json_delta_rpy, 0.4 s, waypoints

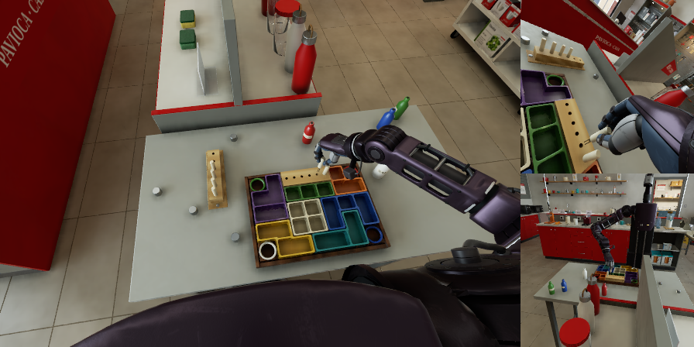R 440 -241 129, 2 4 -100, 86 51 4, 5, tips 13 32 104, 20 48 105, 5 49 105, -8 36 47, -18 35 43. Base. Camera 115 -13 700, 48 -7 -88, -15 -99 0

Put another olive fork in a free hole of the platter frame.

{"arm": {"position": {"x": -1.8, "y": 1.1, "z": -12.5}, "rotation": {"roll": -0.7, "pitch": -2.1, "yaw": -0.3}, "grip": 0.00, "thumb": {"thumb_x": 1.2, "thumb_y": 9.8, "thumb_z": -2.9}, "index": {"index_x": -0.9, "index_y": -4.2, "index_z": -1.4}, "middle": {"middle_x": 0.1, "middle_y": -4.5, "middle_z": -1.9}, "ring": {"ring_x": -0.1, "ring_y": -0.7, "ring_z": 0.6}, "little": {"little_x": 0.2, "little_y": 0.0, "little_z": 0.0}}}
